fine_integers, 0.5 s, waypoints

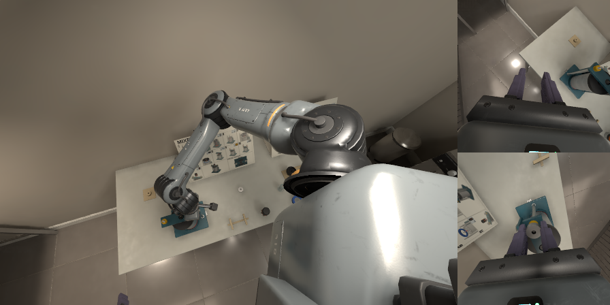R 336 -140 249, -1 0 -100, -34 94 0, 29. L 470 196 344, 55 -21 -81, -36 -93 0, 34. Camera 174 -61 1050, 10 -43 -90, -97 -22 0
33630,-13977,24879,5433,-30856,3,2883,46987,19618,34374,28323,-5310,9233,3418

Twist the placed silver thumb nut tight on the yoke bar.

33729,-13952,24879,5428,-30851,0,4383,47009,19664,34405,28325,-5310,9238,3418
